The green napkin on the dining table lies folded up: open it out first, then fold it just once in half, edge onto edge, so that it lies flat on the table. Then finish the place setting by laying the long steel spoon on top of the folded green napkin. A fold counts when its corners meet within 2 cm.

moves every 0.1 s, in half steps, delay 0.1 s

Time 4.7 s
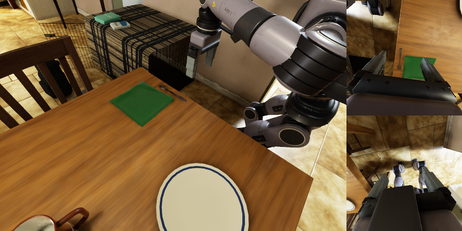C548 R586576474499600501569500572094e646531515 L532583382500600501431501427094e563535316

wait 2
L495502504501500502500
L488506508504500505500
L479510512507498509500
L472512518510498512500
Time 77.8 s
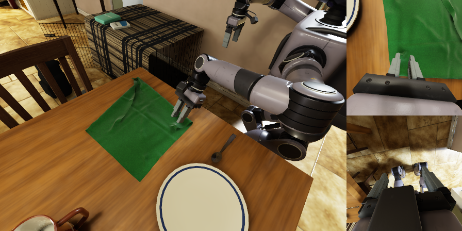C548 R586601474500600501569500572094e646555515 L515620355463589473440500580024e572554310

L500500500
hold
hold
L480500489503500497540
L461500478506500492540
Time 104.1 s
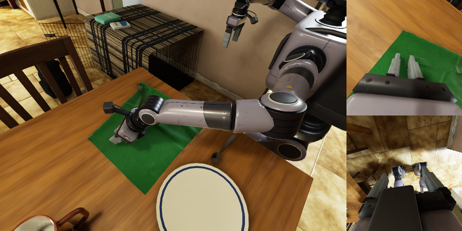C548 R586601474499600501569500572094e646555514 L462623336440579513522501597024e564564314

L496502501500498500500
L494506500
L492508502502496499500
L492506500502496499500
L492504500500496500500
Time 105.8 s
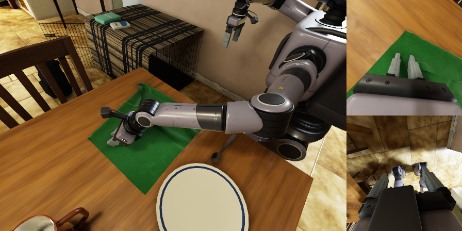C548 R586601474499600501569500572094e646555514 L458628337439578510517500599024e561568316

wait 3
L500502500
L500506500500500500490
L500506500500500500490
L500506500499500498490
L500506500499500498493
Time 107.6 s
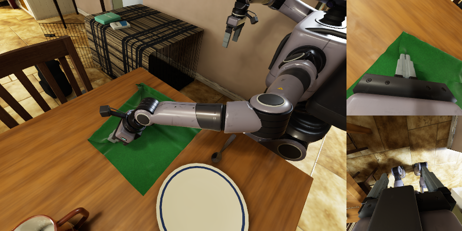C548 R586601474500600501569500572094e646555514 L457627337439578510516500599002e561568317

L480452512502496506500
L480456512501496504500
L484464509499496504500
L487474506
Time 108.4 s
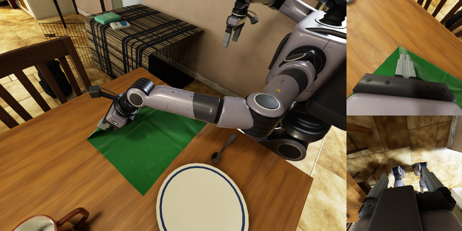C548 R586601474499600501569500572094e646555514 L452613341434575508512501599002e558570319

hold
hold
L488492508501498502500
L473482516502496506500
L459476524501494510500
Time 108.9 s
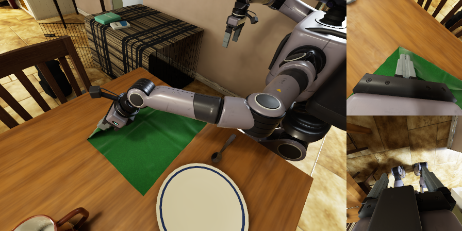C548 R586601474499600501569500572094e646555514 L451613341434574508512500599002e558571319

L452472528500492515500
L447480532500490515500
L445492532501490516500
L445508532501490516500
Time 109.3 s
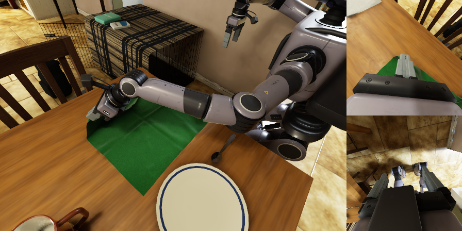C548 R586601474499600501569500572094e646555514 L441608347427569504507501600002e551577327

L446518530500490515500
L456528527499492513500
L464534521501494510500
L471536514500494508500
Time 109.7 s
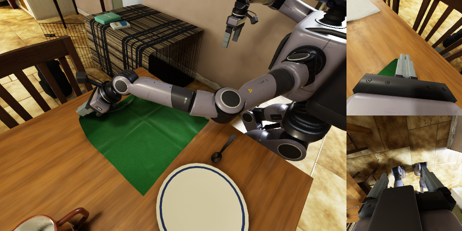C548 R586601474499600501569500572094e646555514 L430611353421561500500501600002e545583338

L477538513500496506500
L480540512500496506500
L482540511500496506500
L484532511
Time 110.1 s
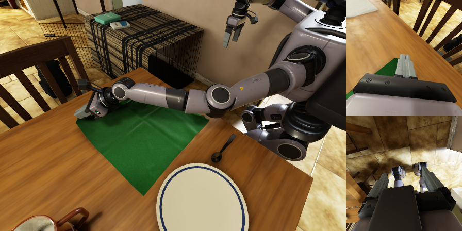C548 R586601474499600501569500572094e646555514 L425619356418557497497500600002e542586346

L487522506501498502500
L494510502
L498504501
hold
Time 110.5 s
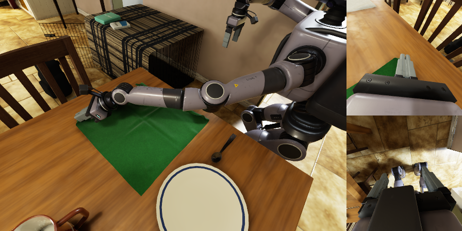C548 R586601474499600501569500572094e646555514 L423624358417555496495500600002e540588353

hold
hold
L492494492499498511500
L483486484498496521500
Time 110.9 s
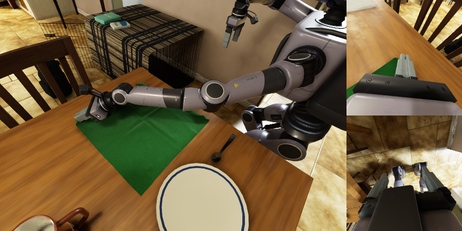C548 R586601474499600501569500572094e646555514 L422624357416554496495500600002e540588353

L479486479499496525500
L480486481498496523500
L488490489498496515500
L495496495500498506500
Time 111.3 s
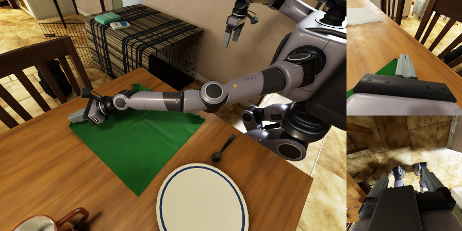C548 R586601474499600501569500572094e646555514 L418621354409540493492500600002e540589354

hold
hold
hold
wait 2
L505512503500500492500
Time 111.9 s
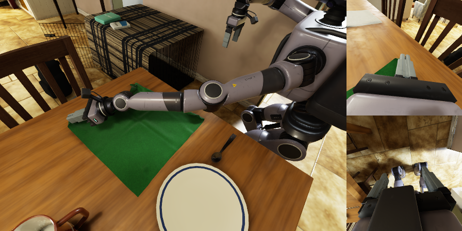C548 R586601474499600501569500572094e646555514 L418621353408539492492500600002e540589355

L507524504502500485514
L505520505501500487500
hold
hold
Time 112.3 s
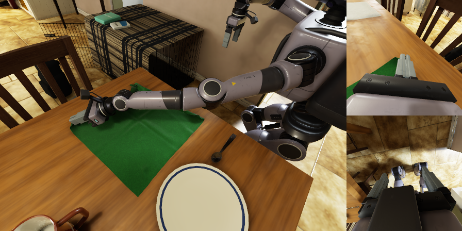C548 R586601474499600501569500572094e646555514 L419624354411545493492500600002e539589357

hold
hold
L502498499
L508486500501498496500
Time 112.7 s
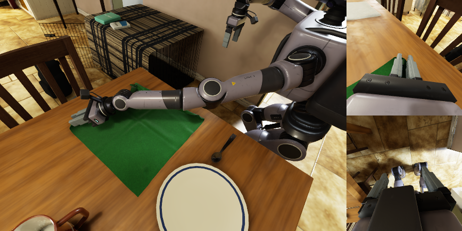C548 R586601474499600501569500572094e646555514 L419624354411545493492500600016e539589357

L515474500502494493496
L526464503503490489500
L537462506502488485500
L543472513506482484500
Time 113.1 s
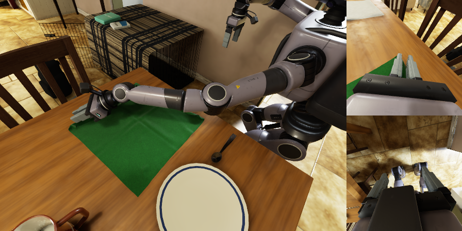C548 R586601474500600501569500572094e646555514 L423618355415551489487500599011e541588350

L546486522508476485500
L547498528510472485500
L550502530510470485500
L552504531510470485500
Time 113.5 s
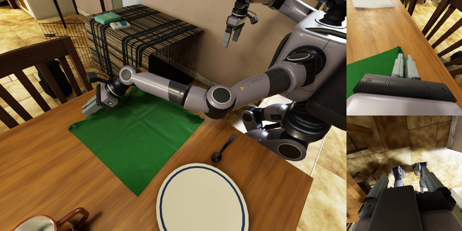C548 R586601474500600501569500572094e646555514 L433615359424561478469496595012e543586345

L551506533510470485500e494494514
L550506531510470485500
L550504531510470485500
L550506531510472485500
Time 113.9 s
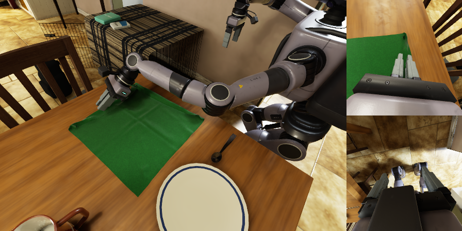C548 R586601474499600501569500572094e646555514 L444616365436570467449495586012e542585347

L548506530510472485500
L543514527509476487500
L533522522507482490500
L518528512505490495500
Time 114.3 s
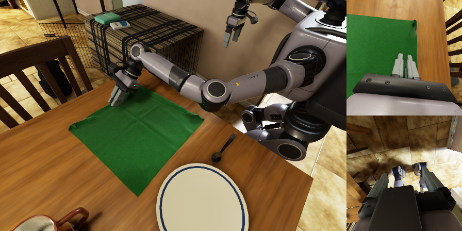C548 R586601474499600501569500572094e646555514 L454618371450577461434495575012e540585351

L505526503
L500518500
hold
hold
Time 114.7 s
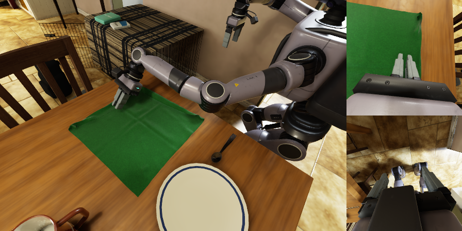C548 R586601474499600501569500572094e646555514 L455623372453579461431495572012e540587352

hold
L508502508503498497500
L517504516506496492500
L526508526509496489500
L530510531513494488500
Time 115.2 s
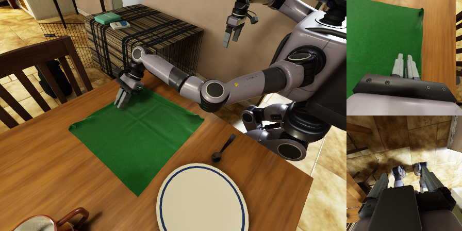C548 R586601474499600501569500572094e646555514 L457623374456581462430495571012e540587353

L532510533513492486500
L532510533513492486500
L528508527509494489500
L520506519508496492500
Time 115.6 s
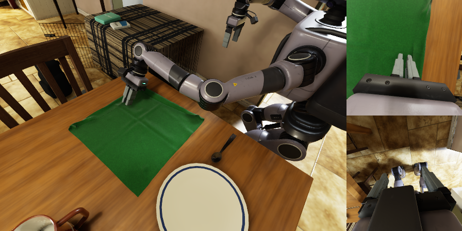C548 R586601474499600501569500572094e646555514 L464625381466588468426496567012e540588355

L509504510
L503502503
hold
hold
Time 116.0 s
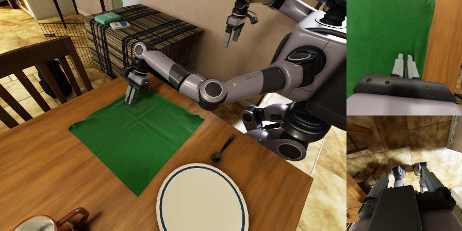C548 R586601474499600501569500572094e646555514 L466626383469590470425496566012e540588355

hold
L500504500
L500510500
L500512500
L499512498
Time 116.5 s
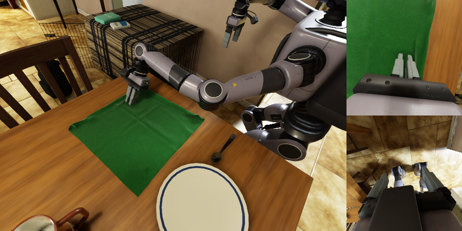C548 R586601474499600501569500572094e646555514 L466627383468590470425496566012e540589355

L499512498
L500512500
L500500500
hold
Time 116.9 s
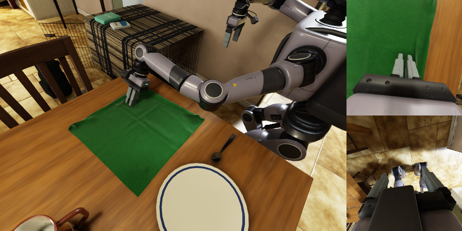C548 R586601474499600501569500572094e646555514 L466628383468590470425496566011e540589355

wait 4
L500500500500500500514
L500502500
hold
hold
hold
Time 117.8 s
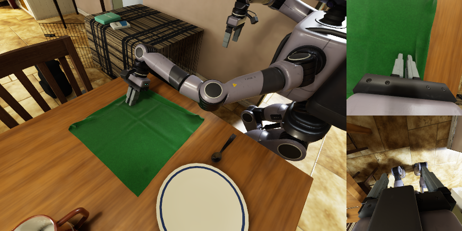C548 R586601474499600501569500572094e646555514 L466628383468590470425496566019e540589355

hold
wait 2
L498502501500500500514
L491502507499500498500
L486504510497500497514
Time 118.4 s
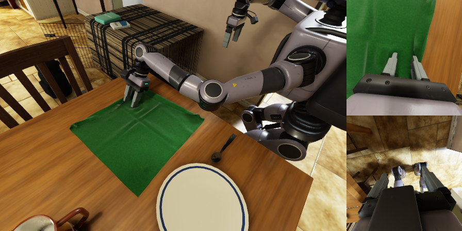C548 R586601474499600501569500572094e646555514 L466628383468590469425496566039e540589355

L485502513
L487502512498500499513
L487502512
L487502512500500500514
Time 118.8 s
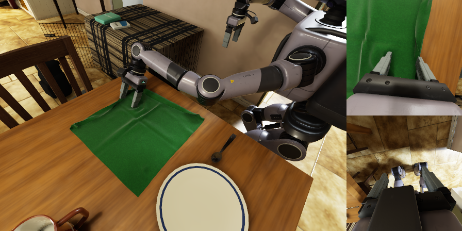C548 R586601474499600501569500572094e646555514 L463628385470590468425499566067e539588361

L485502513
L485502513500500500513
L485502513
L485504513
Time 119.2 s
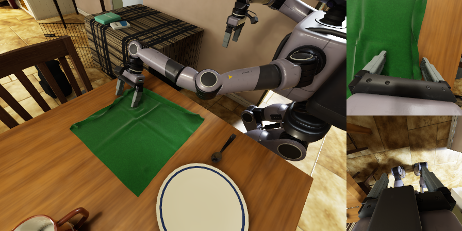C548 R586601474499600501569500572094e646555514 L461628387471590467425500566094e538587367

L485502513
L487492512
L491470507
L498460501e495474497
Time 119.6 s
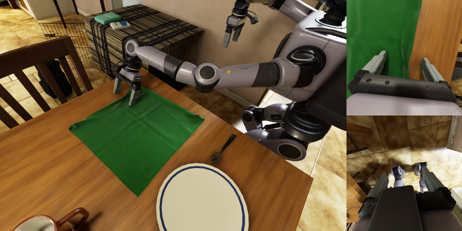C548 R586601474499600501569500572094e646555514 L458628390471590467425500566094e537584374

L499474498
L499494498
hold
hold
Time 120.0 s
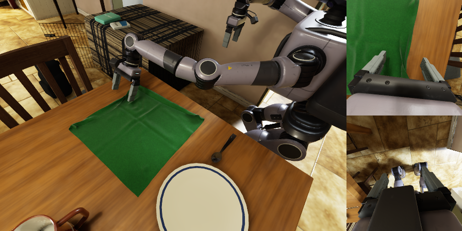C548 R586601474499600501569500572094e646555514 L458622390471590467425499566094e537581373

L499498496501510502460
L496498493499520502460
L492498488499526504460
L491498490500532506500
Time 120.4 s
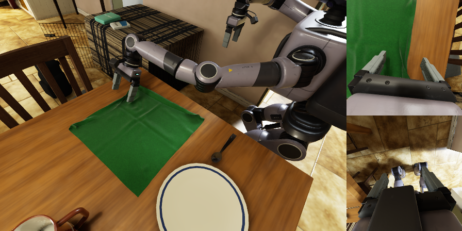C548 R586601474499600501569500572094e646555515 L457622389468589469429499571094e537582369

L492498488500534506500
L492496486500536506460
L492496486500536506471
L492498486500536506500
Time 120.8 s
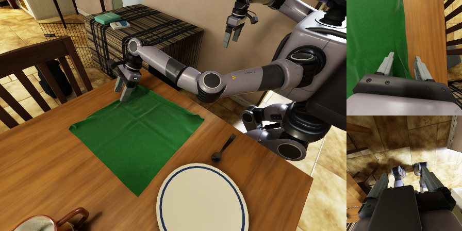C548 R586601474499600501569500572094e646555515 L455622387457588478449496586054e538584358

L492498488500534506500
L490496486498534507500
L492496486498536507500
L492496486500536506500
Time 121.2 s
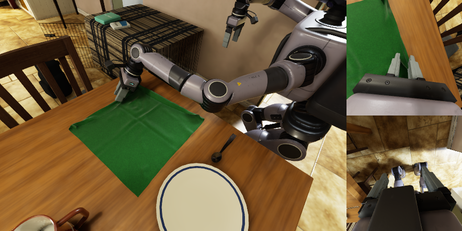C548 R586601474499600501569500572094e646555515 L454621384449585490472495596024e541584349

L492496486500534506500
L492498486500534506500
L492496486500536506500
L490496486500536506500
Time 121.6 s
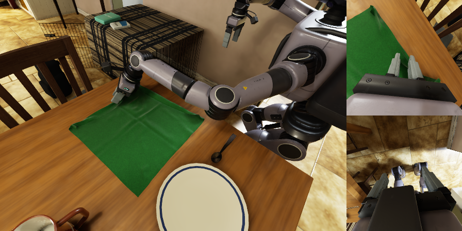C548 R586601474499600501569500572094e646555515 L452621381444583503498495600024e544583341

L490498486500534506500
L492498486498534507500
L492496486498536507500
L492496486498536507500
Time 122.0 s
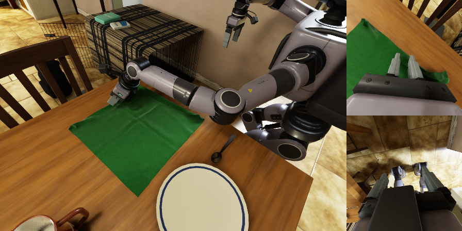C548 R586601474499600501569500572094e646555515 L450620378443580517524496597024e546582336

L492498486500536506500
L492498488500536506500
L493500490498534507500
L493504491497532505500
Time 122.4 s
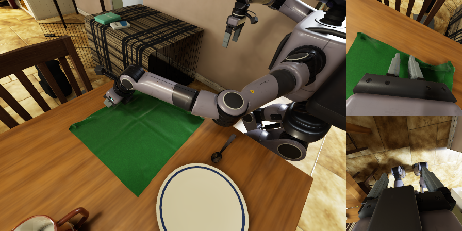C548 R586601474499600501569500572094e646555515 L448619375446578532549498587024e547582335

L495514491499524502500
L496522493499514502500
L496516495
L499506496
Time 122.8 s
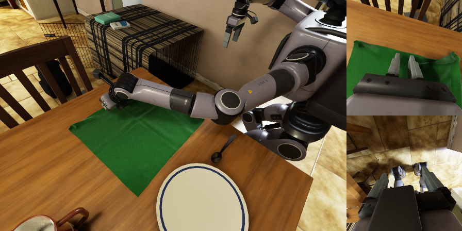C548 R586601474499600501569500572094e646555515 L447622373450577540563500578024e546583337

hold
L500500500
hold
L499502502499502498500
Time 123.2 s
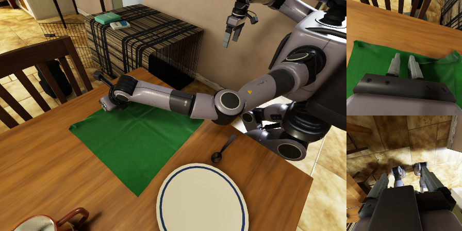C548 R586601474499600501569500572094e646555515 L447623373450577540563501577024e546583337

L497506503
L493508504499502498500
L492506502499502498500
L495506504499502498500
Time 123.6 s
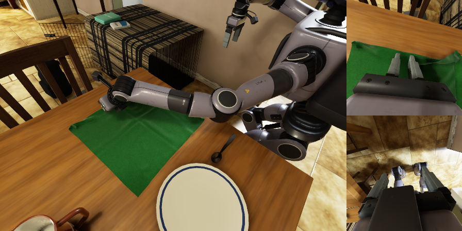C548 R586601474499600501569500572094e646555514 L446624374452577541565500576024e544584339

L494508502499502498500
L492506502499502498500
L495506504498502499500
L499508502498502499500
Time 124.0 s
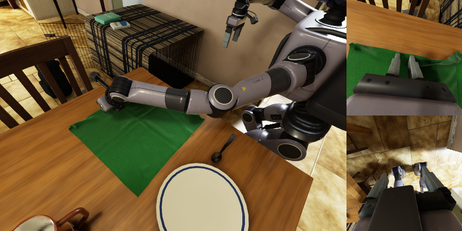C548 R586601474499600501569500572094e646555514 L445625374453578541566499575024e543584344

L498512501
L498512501
L500512500
L500512500
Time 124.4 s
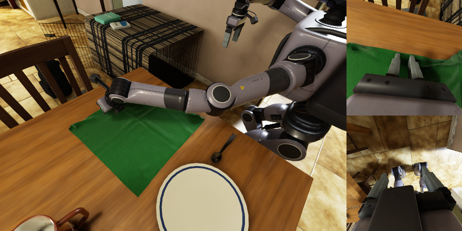C548 R586601474499600501569500572094e646555514 L444627375454579541566500575024e542584346

L500512500
L500500500
hold
hold
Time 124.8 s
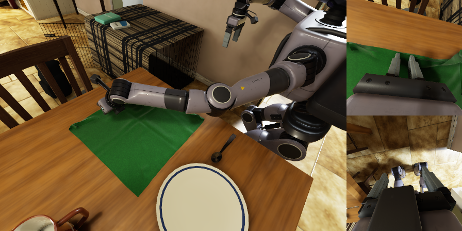C548 R586601474499600501569500572094e646555514 L445628375454579541566500575024e542585346

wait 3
L500502500
L500506500500500500490
L500506500500500500490
L500504500500500500490
hold
hold
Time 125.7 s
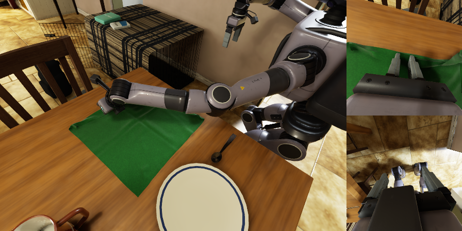C548 R586601474499600501569500572094e646555514 L445628375454579541566500575024e542585346

L500506500499500498493
L500506500499500498493
L500506500500500500495
hold
